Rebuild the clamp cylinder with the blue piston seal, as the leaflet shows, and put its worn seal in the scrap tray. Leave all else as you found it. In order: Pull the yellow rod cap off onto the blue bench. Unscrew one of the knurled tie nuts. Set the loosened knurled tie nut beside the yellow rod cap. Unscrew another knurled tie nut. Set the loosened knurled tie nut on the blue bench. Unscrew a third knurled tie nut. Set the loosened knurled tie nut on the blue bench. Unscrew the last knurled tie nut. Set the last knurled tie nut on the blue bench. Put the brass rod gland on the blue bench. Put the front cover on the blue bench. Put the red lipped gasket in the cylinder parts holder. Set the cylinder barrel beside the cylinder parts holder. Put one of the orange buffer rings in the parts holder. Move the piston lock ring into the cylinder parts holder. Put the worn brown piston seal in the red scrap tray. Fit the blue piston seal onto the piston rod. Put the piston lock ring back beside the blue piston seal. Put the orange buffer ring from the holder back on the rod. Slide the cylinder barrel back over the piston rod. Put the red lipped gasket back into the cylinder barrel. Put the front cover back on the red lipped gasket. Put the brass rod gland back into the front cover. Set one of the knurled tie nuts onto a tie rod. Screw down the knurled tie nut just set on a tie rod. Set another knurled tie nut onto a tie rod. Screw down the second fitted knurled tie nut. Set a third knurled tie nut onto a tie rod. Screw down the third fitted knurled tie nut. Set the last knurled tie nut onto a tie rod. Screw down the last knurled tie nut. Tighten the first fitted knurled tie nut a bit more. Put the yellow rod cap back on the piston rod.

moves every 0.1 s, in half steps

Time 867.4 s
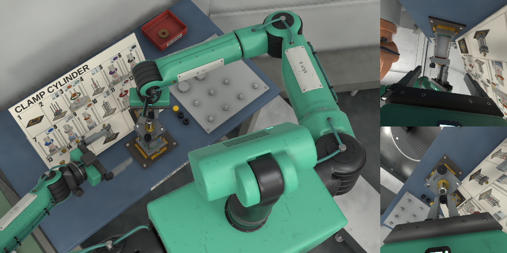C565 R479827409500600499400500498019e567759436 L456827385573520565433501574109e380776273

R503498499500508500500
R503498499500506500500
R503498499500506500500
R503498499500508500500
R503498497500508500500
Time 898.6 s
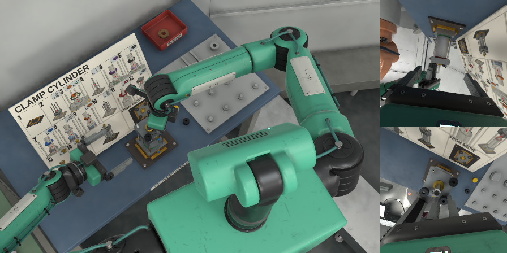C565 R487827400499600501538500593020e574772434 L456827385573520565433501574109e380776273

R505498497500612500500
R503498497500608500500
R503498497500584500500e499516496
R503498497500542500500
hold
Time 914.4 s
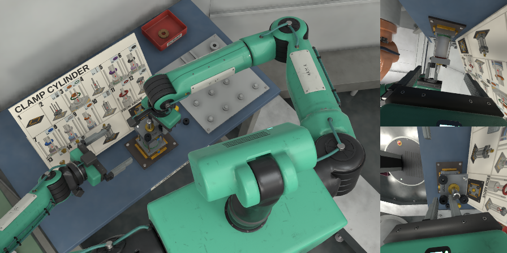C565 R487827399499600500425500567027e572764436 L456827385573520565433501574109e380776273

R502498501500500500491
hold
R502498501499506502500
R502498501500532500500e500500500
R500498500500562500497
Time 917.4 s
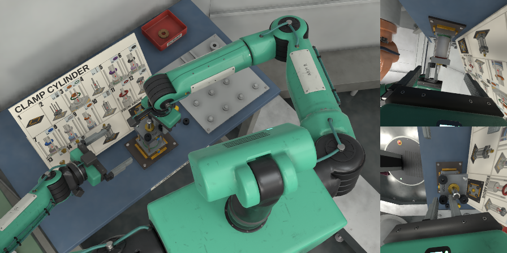C565 R487827400499600500425500566027e572763436 L456827385573520565433501574109e380776273

hold
hold
R502498501500506500500
R502498501500532500496
R503498499500562500500
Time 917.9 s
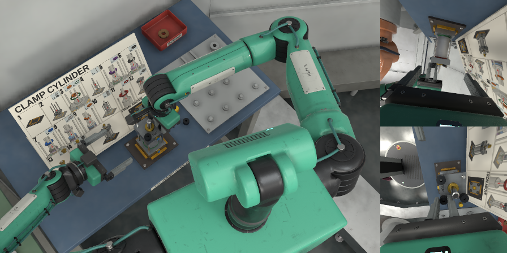C565 R487827400499600500436500577020e572764436 L456827385573520565433501574109e380776273

R503498499500590500500
R503498499500606500500
R503498499500612500500
R503498497500614500500
R503498497502616501500
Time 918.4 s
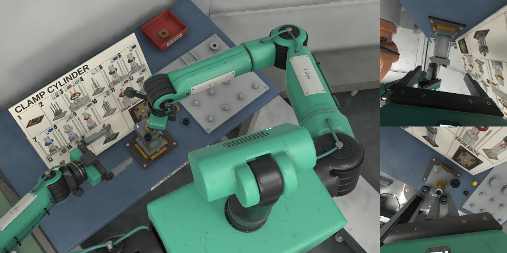C565 R487827400500600500528500596020e573770435 L456827385573520565433501574109e380776273

R503498497502614501500
R501498496500610500500
R501498496499600502500e501520492
R501498496499564502500
hold
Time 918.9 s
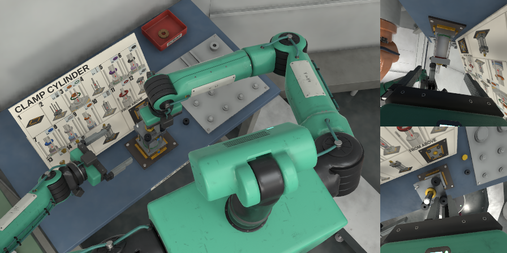C565 R487827400500600501588500547020e574776433 L456827385573521565433501574109e380776273

hold
hold
R501498496500498500515
R501498496500498500507
hold
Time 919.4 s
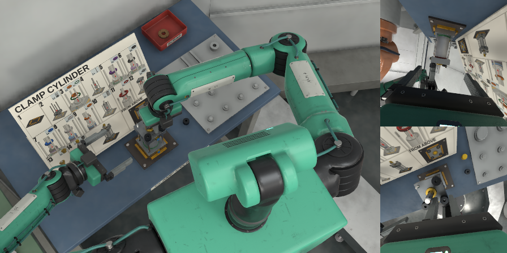C565 R487827399500600501588499547027e574776433 L456827385573520565433501574109e380776273

hold
R502498501500484500500
R504498501500454500500
R504498499500424500500
R504498499500402500500
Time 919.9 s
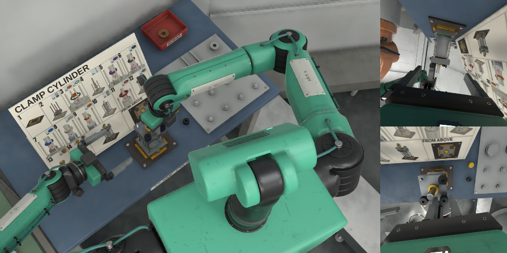C565 R487827400500600501563499578027e574774434 L456827385573520565433501574109e380776273

R503496499500390500500
R503496499500386500500
R504498501500386500500
R504500501500386500500
R504500501498386499500
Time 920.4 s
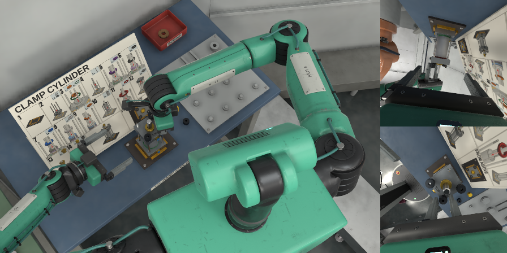C565 R487827400499600501465499594027e573766436 L456827385573520565433501574109e380776273

R503498499498390499500
R503498499500418500500
R503498499499458502500
hold
R503498499500500500500
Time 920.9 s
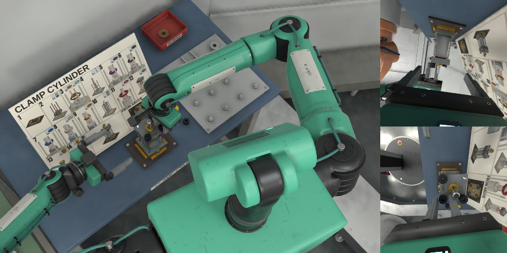C565 R487827400499600499425500566027e573763436 L456827385573520565433501574109e380776273

R503498499500502500490
hold
hold
hold
R503498499500516500500
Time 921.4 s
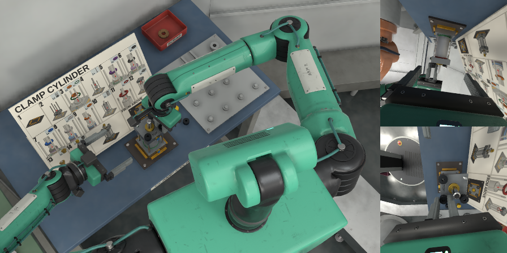C565 R487827400499600500426500567020e573763436 L456827385573520565433501574109e380776273

R503500499500546500500
R503500499500576500500
R504500501500598500500
R504500501500612500500
R504500501500614500500
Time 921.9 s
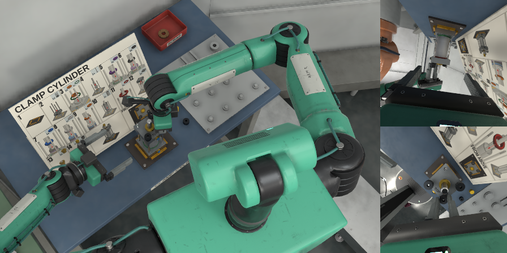C565 R487827400499600500497500600020e573768435 L456827385573520565433501574109e380776273

R502498501500616500500e502522494
R502498501500616500500
R503498499502612501500
R503498499502608501500
R500498500500582500507
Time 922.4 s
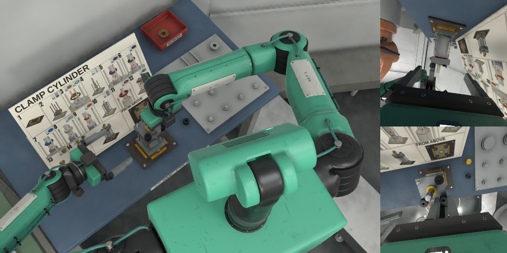C565 R488827400500600501583500556020e574775433 L456827385573520565433501574109e380776273

R500498500500542500500
hold
hold
R505498497500482500500
R505498497500454500500
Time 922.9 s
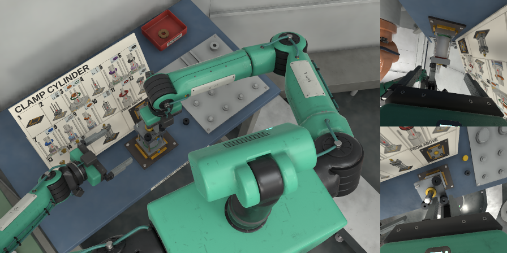C565 R487826400500600501584499555027e574776433 L456827385573520565433501574109e380776273

R504498499500424500500
R503498499500402500500
R503496499500388500500
R503498499499386502500
R504498499499386502500
